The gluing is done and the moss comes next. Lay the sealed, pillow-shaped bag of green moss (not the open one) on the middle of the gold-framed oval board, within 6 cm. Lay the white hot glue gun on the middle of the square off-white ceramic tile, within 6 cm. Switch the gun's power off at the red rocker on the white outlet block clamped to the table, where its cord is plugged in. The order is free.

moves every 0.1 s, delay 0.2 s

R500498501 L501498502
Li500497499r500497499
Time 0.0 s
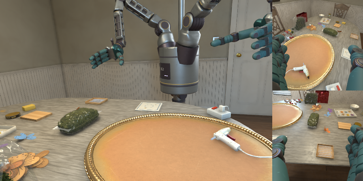C514 R445526570473541413404494527202t500381732i537616735m500616735r463616735e475386685 L601504423405530489486494599202t500620732i537383734m500383734r463383734e657394501

R501498502 L501498501i500483493r500483493
L500498501i500472487r500472487
Li500463478r500463478
R500499501 Li500474482r500474482
Li500481485r500481485
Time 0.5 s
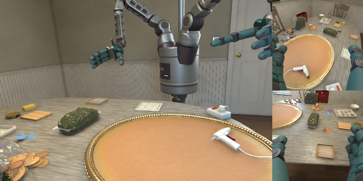C514 R445525570473541413404494527202t500381732i537616735m500616735r463616735e475386685 L601504423405530489486494599202t500620732i537361725m500383734r463361725e657394501

hold
hold
L501499503t500499500m500501500
L502507509502496498500t500494500m500506500
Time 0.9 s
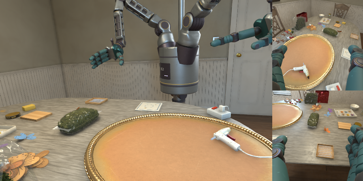C514 R445526570473541413404494527202t500381732i537616735m500616735r463616735e475386685 L601504423405530489486494599202t500620732i537337707m500383734r463337707e657394501

L503515515504492496500t500489500m500512500
L504520520506489494500t500489500m500512500
L504522522507487493500t500491500m500511500
L503522521508487492500t500493500m500511500
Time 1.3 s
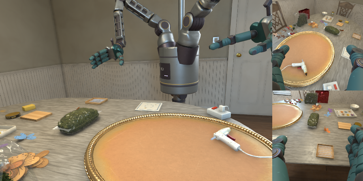C514 R445526570473541413404494527202t500381732i537616735m500616735r463616735e475386685 L601508425407533484480492598195t500613732i537336707m500390735r463336707e656391502

L503521520509487491500t500494500m500511500
L503519518509487491500t500494499m500511499
L503518518508488491500t500493499m500511500
L502517518508488491500t500492499m500512500
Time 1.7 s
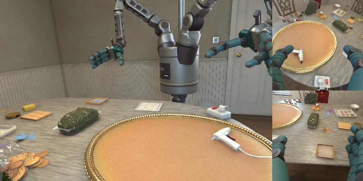C514 R445526570473541413404494527202t500381732i537616735m500616735r463616735e475386685 L603520434417546468457482588167t500602733i537336707m500407735r463336707e654383508

L501516517508487491500t500491500m500513500
L502515517509487491500t500491500m500512500
L502515517509487491500t500491500m500512500
L502515517508488492500t500491500m500512500
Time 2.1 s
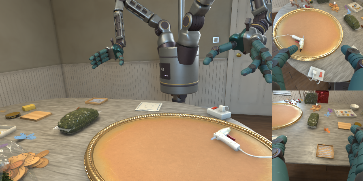C514 R445526570473541413404494527202t500381732i537616735m500616735r463616735e475386685 L604529440430559459437478575142t500593732i537336707m500422734r463336707e650376514

L502515517508488492500t500490500m500512500
L502515516508487491500t500490500m500512500
L501515516509487491500t500489500m500512500
L500515517509487492500t500489500m500512500
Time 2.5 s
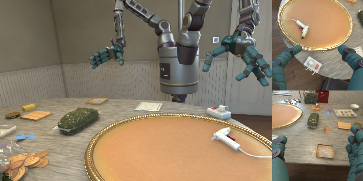C514 R445526570473541413404494527202t500381732i537616735m500616735r463616735e475386685 L605537447446571454421477557117t500582732i537336707m500437734r463336707e645370518

L501515517508487492500t500490500m500512500
L502515517508487491500t500490500m500512500
L502515518508487491500t500488500m500512500
L501515517508487492500t500488500m500512500
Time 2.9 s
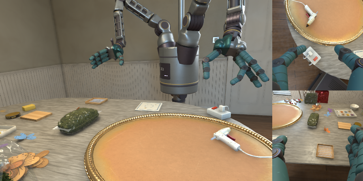C514 R445526570473541413404494527202t500381732i537616735m500616735r463616735e475386685 L606545454464582455409481537091t500570732i537336707m500451735r463336707e640367520

L502514517507488492500t500488500m500505500
L502511514506491494500t500488500m500504500
L502507510504494495500t500488500
L502505507503496496500t500488500
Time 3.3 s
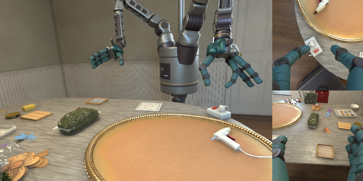C514 R445526570473541413404494527202t500381732i537616735m500616735r463616735e475386685 L607552460480589459403486519067t500559732i537336707m500463735r463336707e632366519

L501504506502497497500t500488500e480502494
L502504506502496497500t500497499i500501501m500506499r500501501e474503494
L502504506502496497500t500499500i500499500m500501500r500499500e469503495
L502505507502496497500t500495500m500499500e466503496
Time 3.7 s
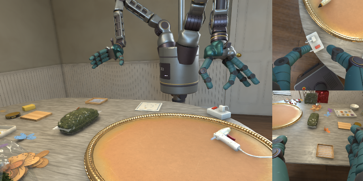C514 R445526570473541413404494527202t500381732i537616735m500616735r463616735e475386685 L608556464488592463401490510050t500543732i537336707m500465734r463336707e625367517

L502506509502495496500t500490498i500504503m500510497r500504503e461505495
L502507511503494496500t500499500i500502501m500498500r500502502e456506495
L503508512503493496500t500499500i500499499m500497501r500499499e454508495
L503509512503493495500e455510496
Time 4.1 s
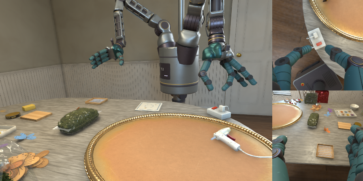C514 R445526570473541413404494527202t500381732i537616735m500616735r463616735e475386685 L608559468493594466400494502039t500538731i537338708m500471733r463338708e613368515

L504511516503495495500e456513495
L505514521502496496500e456517493
L504510517e467514494
Le481507498
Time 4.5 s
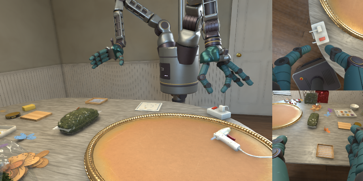C514 R445526570473541413404494527202t500381732i537616735m500616735r463616735e475386685 L610564474501596471400499493045t500538732i537336706m500465735r463336706e598371513

hold
hold
hold
hold
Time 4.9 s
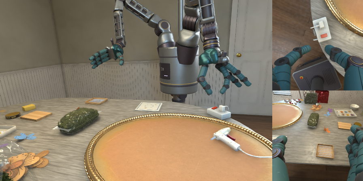C514 R445526570473541413404494527202t500381732i537616735m500616735r463616735e475386685 L611566477502596471400500492045t500538732i537336706m500465735r463336706e590374511

L500498502
L501497502
hold
hold
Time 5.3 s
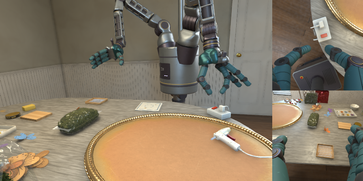C514 R445526570473541413404494527202t500381732i537616735m500616735r463616735e475386685 L610567477503596471400500492045t500538732i537336706m500465735r463336706e590374511

hold
L506505491e496509492
L512511482e493517484
L513516479501500500500e491523481
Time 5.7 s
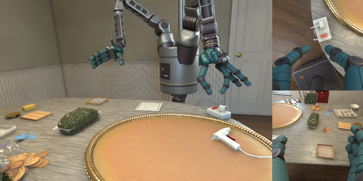C514 R445526570473541413404494527202t500381732i537616735m500616735r463616735e475386685 L611566477502596471400500492045t500538732i537336706m500465735r463336706e590374512

L512517481e488524482
L509516488500499500500e487524484
L505513495e489520487
L502506500e491512493
